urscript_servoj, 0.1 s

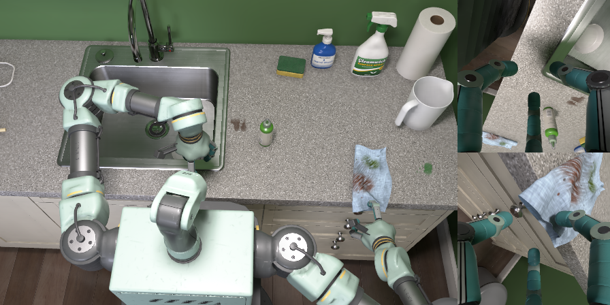R joints 96 129 -135 132 -160 19 -86, 255 -491 901, 77 0 -64, 32 -87 38, 60, tips 0 -38 146, 33 19 146, -33 19 146. L joints 95 16 -80 125 -120 119 126, 335 20 1069, 0 0 -100, 54 84 0, 46, tips 0 31 147, 27 -15 146, -27 -15 146. Torso joints 408. Camera -235 -117 2169, 48 4 -88, 4 -100 -2
servoj([1.6672, 2.2527, -2.3488, 2.2999, -2.7866, 0.3373, -1.4966]) # right
rq_move(147) # right
set_thumb([0.000, -0.038, 0.146]) # right
set_index([0.033, 0.019, 0.146]) # right
set_middle([-0.033, 0.019, 0.146]) # right
servoj([1.6587, 0.2839, -1.3925, 2.1800, -2.0930, 2.0841, 2.2015]) # left
rq_move(172) # left
set_thumb([0.000, 0.031, 0.147]) # left
set_index([0.027, -0.015, 0.146]) # left
set_middle([-0.027, -0.015, 0.146]) # left
set_torso([0.408])

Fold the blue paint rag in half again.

servoj([1.6696, 2.2490, -2.3497, 2.2990, -2.7864, 0.3419, -1.4961]) # right
rq_move(144) # right
set_thumb([0.000, -0.040, 0.146]) # right
set_index([0.035, 0.020, 0.146]) # right
set_middle([-0.035, 0.020, 0.146]) # right
servoj([1.6587, 0.2832, -1.3921, 2.1809, -2.0931, 2.0844, 2.2025]) # left
set_index([0.027, -0.015, 0.147]) # left
set_middle([-0.028, -0.016, 0.147]) # left
